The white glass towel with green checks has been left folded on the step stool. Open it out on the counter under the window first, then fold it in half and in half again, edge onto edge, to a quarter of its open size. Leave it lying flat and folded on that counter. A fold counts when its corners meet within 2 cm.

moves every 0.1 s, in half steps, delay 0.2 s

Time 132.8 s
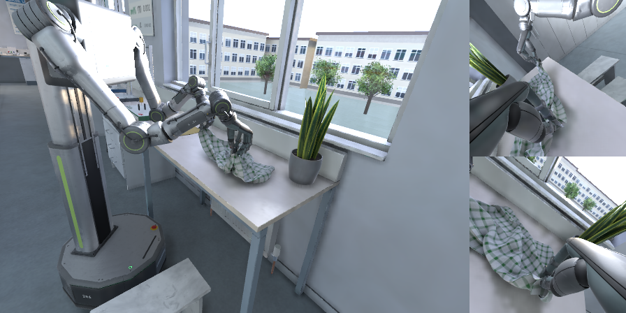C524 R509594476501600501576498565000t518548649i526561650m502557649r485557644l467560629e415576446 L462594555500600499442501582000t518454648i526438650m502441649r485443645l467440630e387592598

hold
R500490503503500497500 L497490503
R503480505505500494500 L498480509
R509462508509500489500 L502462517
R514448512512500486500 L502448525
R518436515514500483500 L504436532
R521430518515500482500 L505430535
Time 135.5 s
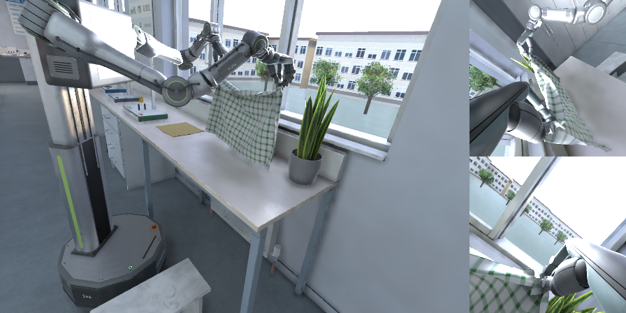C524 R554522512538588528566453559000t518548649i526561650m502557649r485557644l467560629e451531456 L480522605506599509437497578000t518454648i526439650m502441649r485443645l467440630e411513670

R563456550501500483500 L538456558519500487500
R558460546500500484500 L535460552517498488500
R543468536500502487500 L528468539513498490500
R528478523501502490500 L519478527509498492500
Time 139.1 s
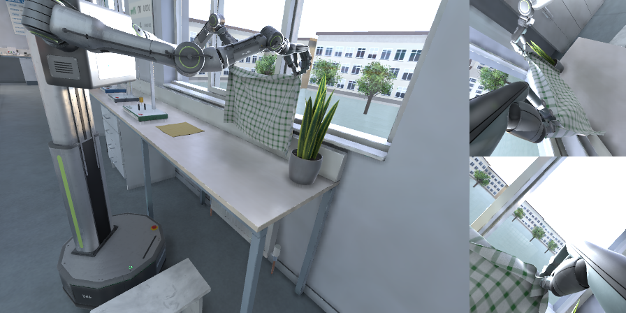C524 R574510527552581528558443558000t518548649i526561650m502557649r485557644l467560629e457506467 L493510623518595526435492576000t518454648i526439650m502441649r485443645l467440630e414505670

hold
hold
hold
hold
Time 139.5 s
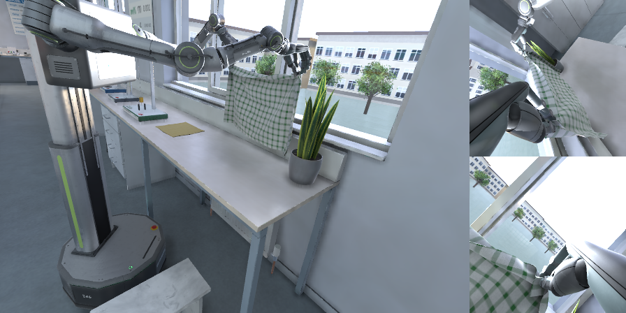C524 R574510527552581528558443558000t518548649i526561650m502557649r485557644l467560629e457506467 L493510623518595526435492576000t518454648i526439650m502441649r485443645l467440630e414505670

hold
hold
hold
hold
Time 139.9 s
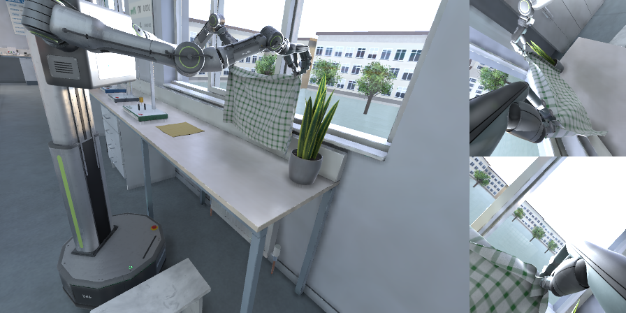C524 R574510527552581528558443558000t518548649i526561650m502557649r485557644l467560629e457506467 L493510623518595526435492576000t518454648i526439650m502441649r485443645l467440630e414505670

hold
hold
hold
hold
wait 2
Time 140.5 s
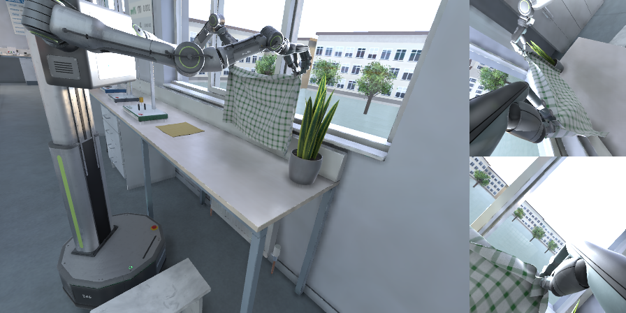C524 R574510527552581528558443558000t518548649i526561650m502557649r485557644l467560629e457506467 L493510623518595526435492576000t518454648i526439650m502441649r485443645l467440630e414505670

hold
hold
hold
hold
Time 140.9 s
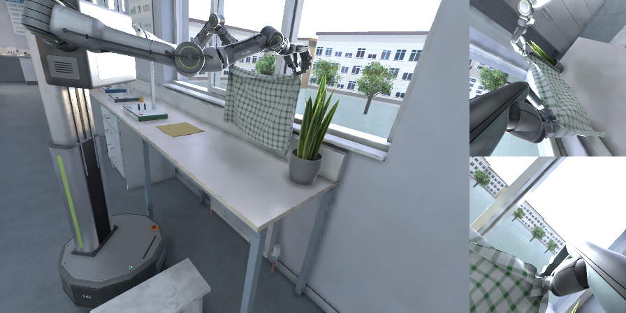C524 R574510527552581528558443558000t518548649i526561650m502557649r485557644l467560629e457506467 L493510623518595526435492576000t518454648i526439650m502441649r485443645l467440630e414505670

hold
R491506495 L493506496498500499500
R488516493500498500500 L490516494496500499500
R482536487501496498500 L484534492491500498500
R477550484501494498500 L479548488487500497500
R468564473504490495500 L470562480486500498500
R460570467508488494500 L462568471487500500500
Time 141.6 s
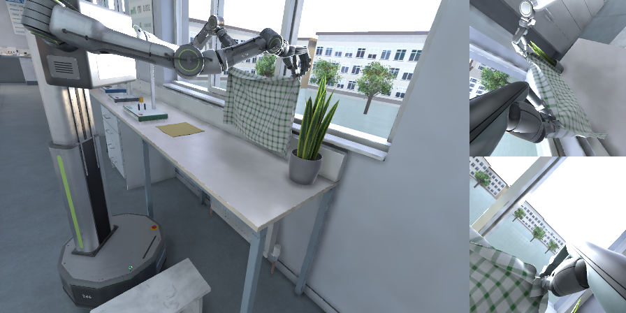C524 R573513527552581529557443559000t518548649i526561650m502557649r485557644l467560629e456510466 L492513622518595523435494576000t518454648i526439650m502441649r485443645l467440630e411506671

R452574457512486492500 L453572463490500502500
R447576451515486494500 L449572458493500505500
R444576448515484494500 L445572454493500505500
R441576448514482496500 L442572454492500506500
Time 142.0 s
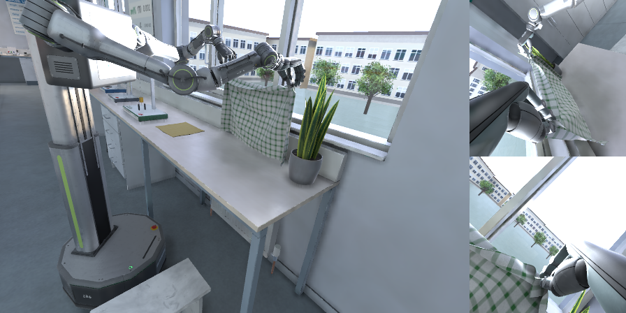C524 R568525522552578535551439560000t518548649i526561650m502557649r485557644l467560629e452527461 L487526618519597516435500576000t518454648i527438650m502441649r485443645l467440630e402509675

R440576447508480499500 L438572453485502508500
R437576445502478504500 L436574452481502510500
R434576442498476509500 L434576451475502511500
R432576441494474513500 L433576449474502512500
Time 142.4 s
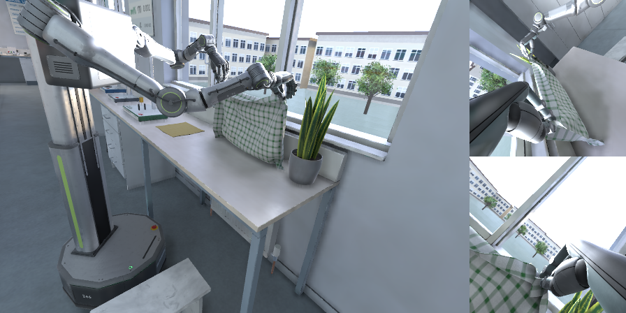C524 R558539514551573545544433560000t518548649i526561650m502557649r485557644l467560629e444544452 L477539610515598511436501576000t518454648i527438650m502441649r485443645l467440630e395516676

R433576439493474515500 L431576448470502514500
R433574439491474514500 L431576448470504514500
R435576441491474514500 L431578448470504514500
R435576441491472514500 L431578448471504513500
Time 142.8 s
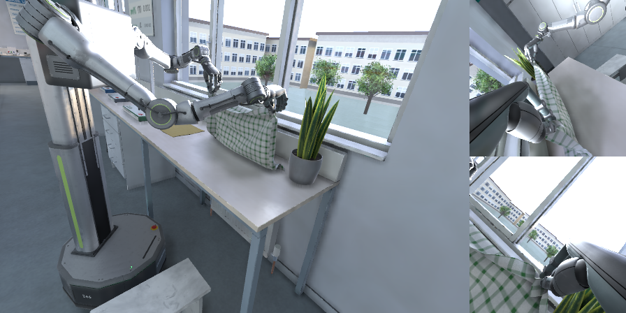C524 R547553504539577550538437568000t518548649i526561650m502557649r485557644l467560629e439552444 L466553600508600496436508577000t518454648i527438650m502441649r485443645l467440630e385525676

R435576441491472514500 L430576449473502511500
R433574439488474514500 L429574448474502509500
R432570441488474511500 L427572447475502505500
R431568440487474510500 L428570445477504502500
